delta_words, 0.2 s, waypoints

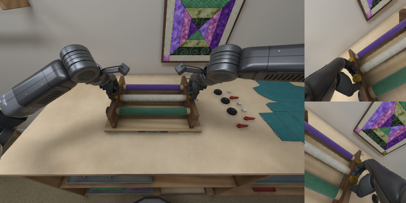R 173 332 372, 1 100 -1, 8 1 100, 20, tips 16 29 124, 23 64 125, 6 65 124, -10 42 56, -22 41 51. L -166 332 374, 1 100 0, 3 -1 -100, 20, tips 13 -29 124, 25 -64 125, 6 -65 125, -10 -42 57, -22 -42 52. Base. Head 0 36. Camera 462, 0 70 71, 100 0 0

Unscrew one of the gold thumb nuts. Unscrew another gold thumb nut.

R right 1 away 1 ccw 42 tipleft 1 close 15t501526490i498487496m500490496r500501499l501499500 L right 1 ccw 41 tipleft 1 close 15t506475491i498512496m500512495r501500501l500500499 B500500500
